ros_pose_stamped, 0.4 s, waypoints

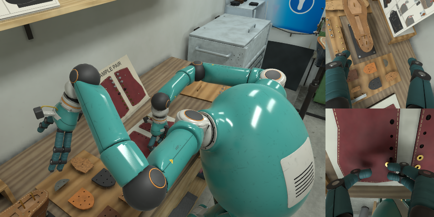R 275 221 853, -2 7 -100, 30 -95 -7, 30, tips 0 -25 129, 12 23 130, -12 23 130. L 244 625 1129, 20 54 -82, 98 -7 19, 126, tips 0 75 145, 12 -74 147, -12 -74 147. Base. Camera -338 676 1611, 64 -50 -58, -62 -79 0
right_pose: {position: {x: 0.2748, y: 0.2206, z: 0.8529}, orientation: {x: -0.988, y: -0.152, z: 0.002, w: 0.035}}
right_gripper: {position: 0.0303}
right_thumb: {thumb_x: 0.0000, thumb_y: -0.0246, thumb_z: 0.1291}
right_index: {index_x: 0.0115, index_y: 0.0229, index_z: 0.1302}
right_middle: {middle_x: -0.0115, middle_y: 0.0227, middle_z: 0.1303}
left_pose: {position: {x: 0.2438, y: 0.6253, z: 1.1293}, orientation: {x: -0.679, y: -0.670, z: -0.271, w: 0.129}}
left_gripper: {position: 0.1261}
left_thumb: {thumb_x: 0.0000, thumb_y: 0.0751, thumb_z: 0.1454}
left_index: {index_x: 0.0115, index_y: -0.0741, index_z: 0.1465}
left_middle: {middle_x: -0.0115, middle_y: -0.0741, middle_z: 0.1465}
base: {forward: 0.0000, left: 0.0000, turn_left: 0.000}

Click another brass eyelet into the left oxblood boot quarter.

right_pose: {position: {x: 0.2746, y: 0.2207, z: 0.8607}, orientation: {x: -0.988, y: -0.153, z: 0.003, w: 0.036}}
right_thumb: {thumb_x: 0.0000, thumb_y: -0.0245, thumb_z: 0.1290}
right_index: {index_x: 0.0115, index_y: 0.0240, index_z: 0.1314}
right_middle: {middle_x: -0.0115, middle_y: 0.0231, middle_z: 0.1305}
left_pose: {position: {x: 0.2438, y: 0.6254, z: 1.1293}, orientation: {x: -0.679, y: -0.670, z: -0.271, w: 0.129}}
base: {forward: 0.0000, left: 0.0001, turn_left: 0.000}
